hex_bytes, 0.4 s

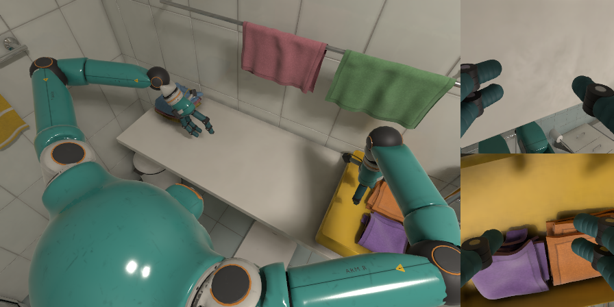R 387 711 392, 15 99 -3, 65 -8 76, 59, tips 0 -38 145, 12 38 146, -12 38 146. L -112 691 634, 53 83 -19, 70 -55 -45, 59, tips 0 39 145, 12 -38 147, -12 -37 147. Base. Camera 1667, -2 79 61, 100 2 0

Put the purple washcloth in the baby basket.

76A89781E84584BB419BF80082E7FF8007DE8018007E5801800800800800800800862800800800800800800800800800800800800
